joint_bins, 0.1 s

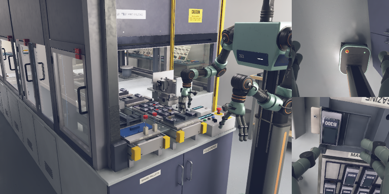R joints -21 36 120 33 -94 -11, 315 -352 228, 0 0 -100, 89 46 0, 68, tips 0 -43 145, 12 42 147, -12 42 146. L joints 2 -2 120 -3 -114 89, 427 230 310, 13 1 -99, 2 -100 0, 126, tips 0 75 145, 12 -74 147, -12 -74 147. Torso joints 931. Base. Camera 1206 1063 798, -37 -88 -29, -92 39 0

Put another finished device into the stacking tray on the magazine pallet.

135 129 121 131 128 110 141 128 128 128 128 128 128 128 128 128 128 128 128 128 128 128 255 128 128 128 128 128 128 128 128 128 128 128 128 128
